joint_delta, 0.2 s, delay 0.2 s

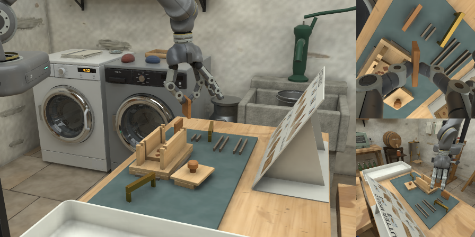R joints -42 39 -35 106 20 49 -39, 593 135 178, 6 1 -100, 96 26 6, 3, tips 0 -15 175, 30 99 175, 0 12 178, -30 103 173. Torso joints 864. Base. Camera 570 -1037 502, 0 95 -32, 100 0 -1

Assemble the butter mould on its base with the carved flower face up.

R615434596570439450184497t500517492i500497501m500472485r500497502
